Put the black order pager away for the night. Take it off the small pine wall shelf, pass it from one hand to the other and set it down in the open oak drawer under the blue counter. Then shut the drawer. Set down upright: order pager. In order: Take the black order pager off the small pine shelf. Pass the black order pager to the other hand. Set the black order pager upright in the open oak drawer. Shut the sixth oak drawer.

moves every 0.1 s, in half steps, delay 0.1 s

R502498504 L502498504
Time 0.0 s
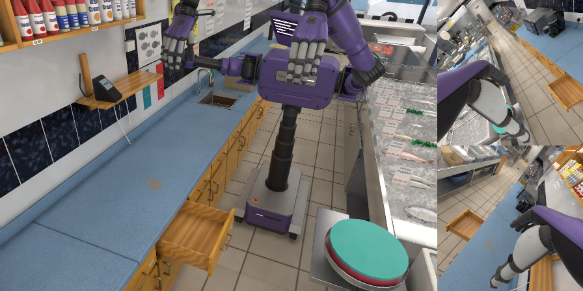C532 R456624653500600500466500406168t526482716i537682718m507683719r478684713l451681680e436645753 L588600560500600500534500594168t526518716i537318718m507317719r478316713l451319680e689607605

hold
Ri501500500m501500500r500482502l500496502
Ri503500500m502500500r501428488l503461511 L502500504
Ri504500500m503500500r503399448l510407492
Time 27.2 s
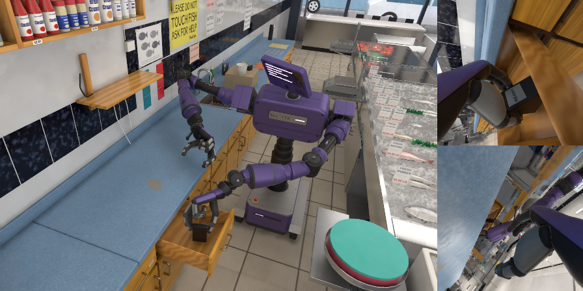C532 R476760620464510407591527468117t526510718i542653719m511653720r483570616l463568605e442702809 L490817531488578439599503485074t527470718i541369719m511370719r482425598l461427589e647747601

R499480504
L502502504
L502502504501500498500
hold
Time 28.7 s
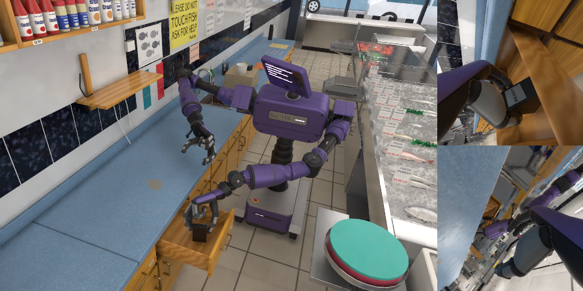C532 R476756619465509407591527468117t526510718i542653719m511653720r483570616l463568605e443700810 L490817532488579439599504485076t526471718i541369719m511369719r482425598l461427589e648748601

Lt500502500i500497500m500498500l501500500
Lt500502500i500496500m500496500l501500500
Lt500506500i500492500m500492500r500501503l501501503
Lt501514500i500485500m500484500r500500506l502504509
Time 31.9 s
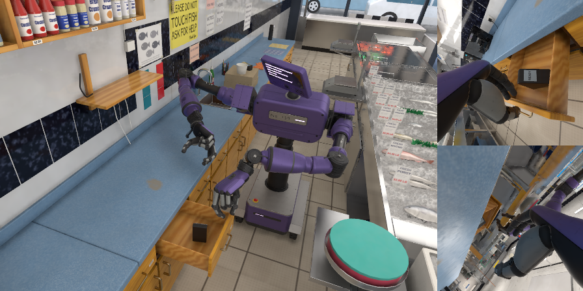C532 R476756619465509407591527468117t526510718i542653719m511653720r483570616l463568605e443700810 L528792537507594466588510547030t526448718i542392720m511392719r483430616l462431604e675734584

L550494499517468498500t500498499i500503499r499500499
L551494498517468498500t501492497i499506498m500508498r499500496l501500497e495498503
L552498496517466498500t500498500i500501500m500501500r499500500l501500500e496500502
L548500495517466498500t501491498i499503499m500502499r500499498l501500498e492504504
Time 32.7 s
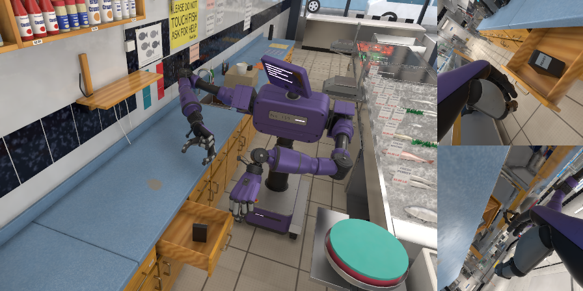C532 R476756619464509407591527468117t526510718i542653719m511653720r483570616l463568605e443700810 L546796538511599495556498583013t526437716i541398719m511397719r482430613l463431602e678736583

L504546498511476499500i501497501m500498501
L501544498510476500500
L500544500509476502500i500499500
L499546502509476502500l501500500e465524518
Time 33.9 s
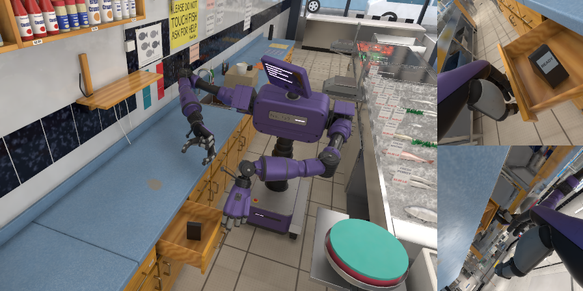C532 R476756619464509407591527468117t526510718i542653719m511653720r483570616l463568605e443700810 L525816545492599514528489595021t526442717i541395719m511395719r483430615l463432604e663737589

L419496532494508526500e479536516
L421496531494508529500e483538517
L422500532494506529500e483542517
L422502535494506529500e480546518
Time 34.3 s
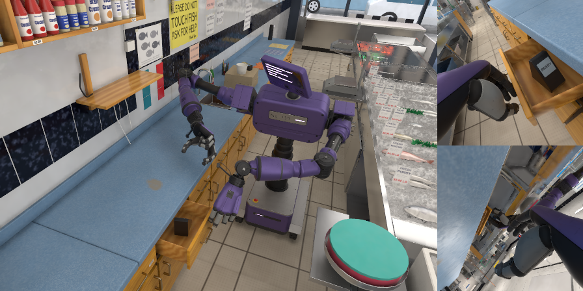C532 R476756619464509407591527468117t526510718i542653719m511653720r483570616l463568605e443700810 L507816551476596512534496594020t526442717i541396719m511395719r483430615l463432604e659742592

L422502535494506529500i501499500e478548521
L422498535494506529500e475546524
L421498536494506529500i501498500e474546525
L423500538494504529500e472548528
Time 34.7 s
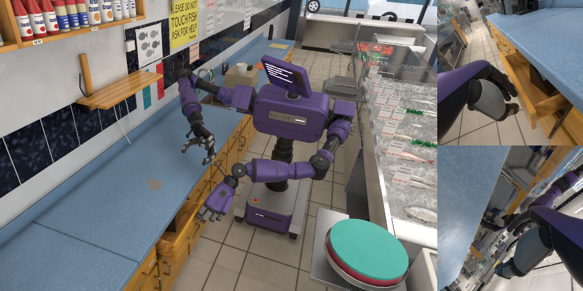C532 R476756619464509407591527468117t526510718i542653719m511653720r483570616l463568605e443700810 L490817558460591512538505592020t526442717i542396719m511395719r483430615l463432604e655748596

L425500535494504529500e471548533
L433496531495504525500i500498501e469544534
L447496527496502520500e472538531
L466498519497500516500e480530525
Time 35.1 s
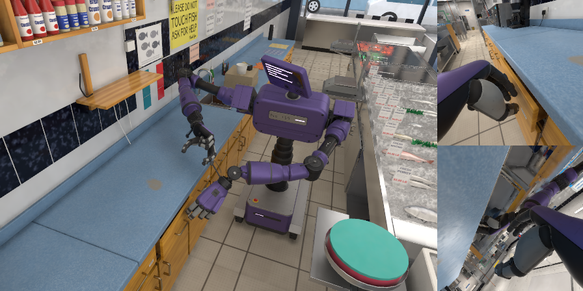C532 R476756620464509407591527468117t526510718i542653719m511653720r483570616l463568605e443700810 L475817563448584512540512591021t526442717i542394719m511395719r483430615l463432604e649754602

L481498510497500510500e485522519
L492496506
L494496508
L495496506
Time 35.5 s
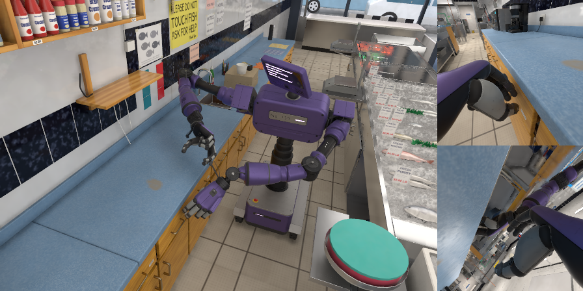C532 R476756619464509407591527468117t526510718i542653719m511653720r483570616l463568605e443700810 L472818564445583511539514591021t526442717i541395719m511395719r483430615l463432604e648756603

hold
hold
L499496504
hold
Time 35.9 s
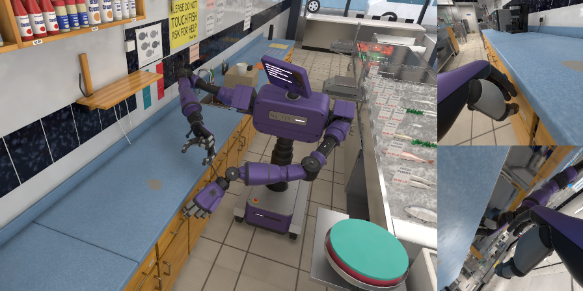C532 R476756619464509407591527468117t526510718i542653719m511653720r483570616l463568605e443700810 L471817564444582511539515591021t526442717i541395719m511395719r483430615l463432604e648756603

L499496504
L496496505
L493496505
L492496506
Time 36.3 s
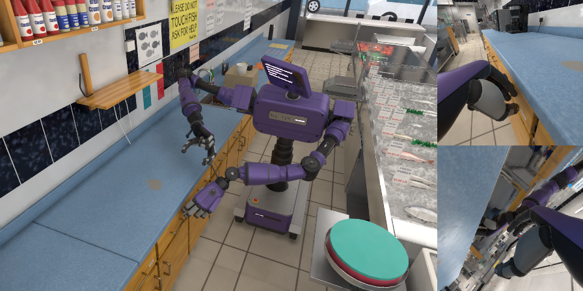C532 R476756619464509407591527468117t526510718i542653719m511653720r483570616l463568605e443700810 L470817565444582511539515591021t526442717i541395719m511395719r483430615l463432604e647756604

L495496506
L494498508
L492498506i501498501
hold
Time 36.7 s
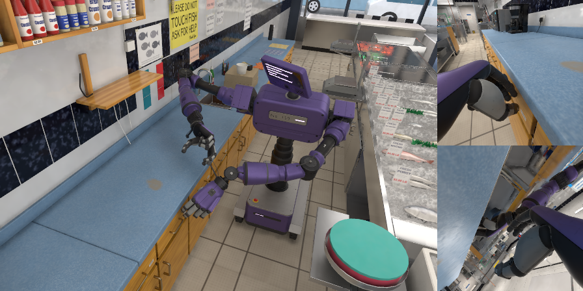C532 R476756619464509407591527468117t526510718i542653719m511653720r483570616l463568605e443700810 L469817564444582510539515591019t526442717i541397719m511395719r483430615l463432604e646756605

hold
Li502495502
Li502494502
L501494508t500509501i502485502m500491500
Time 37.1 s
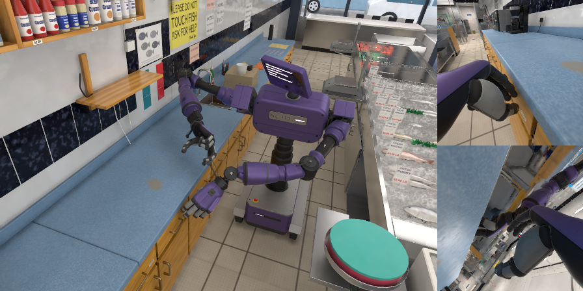C532 R476756619465509407591527468117t526510718i542653719m511653720r483570616l463568605e443700810 L469817564444582510538515591019t526442717i541398719m511395719r483430615l463432604e646756605

L513484503t500517500i502471502m500483500
L531470494t500523500i502472501m500480500
L550460484t500516500i500474499m500485500e538488469
L559452478501502498500t500508500i499495499m500492500e549482462
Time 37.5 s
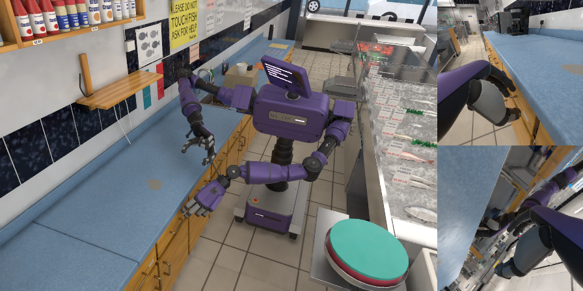C532 R476756619465509407591527468117t526510718i542653719m511653720r483570616l463568605e443700810 L475812563443582509538516591069t526464718i543366720m511373719r483430615l463432604e652755599

L564442475501502498500i499503499e552460455
L563446477i499508500e551444456
L559452478e545452467
L548464485e533472478
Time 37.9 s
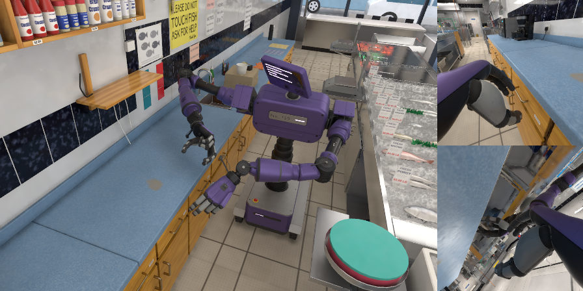C532 R476756619465509407591527468117t526510718i542653719m511653720r483570616l463568605e443701810 L488800557442581508537518591070t526466718i541370720m511370720r483430615l463432604e666746589

L536474491
L523486493504502495500
L513492497
hold
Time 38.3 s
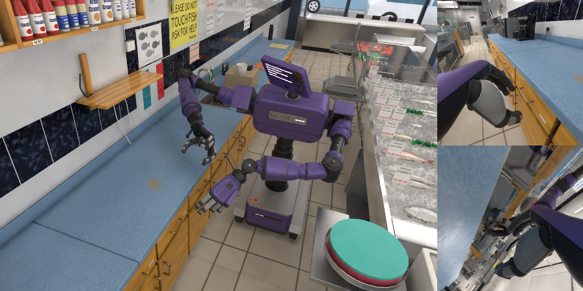C532 R476756619465509407591527468117t526510718i542653719m511653720r483570616l463568605e443700810 L493796556443582510538516591070t526467718i541370720m511370720r483430615l463432604e671743587

hold
hold
hold
hold
hold
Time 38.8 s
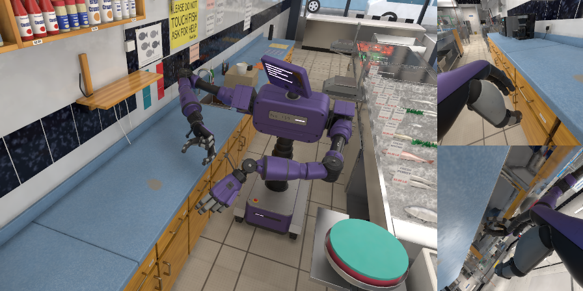C532 R476756619465509407591527468117t526510718i542653719m511653720r483570616l463568605e443700810 L493797556444582510538515591070t526467718i541370720m511370720r483430615l463432604e671743587

hold
hold
hold
L500498503
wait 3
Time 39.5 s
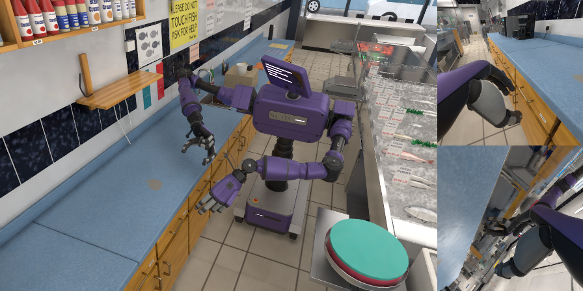C532 R476756619464509407591527468117t526510718i542653719m511653720r483570616l463568605e443700810 L493797556444582510538515591070t526467718i541370720m511370720r483430615l463432604e670743587

hold
hold
hold
hold
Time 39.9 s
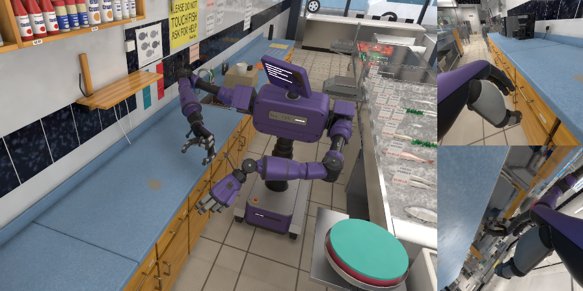C532 R476756619465509407591527468117t526510718i542653719m511653720r483570616l463568605e443700810 L493797556444582510538515591070t526467718i541370720m511370720r483430615l463432604e670743587

done
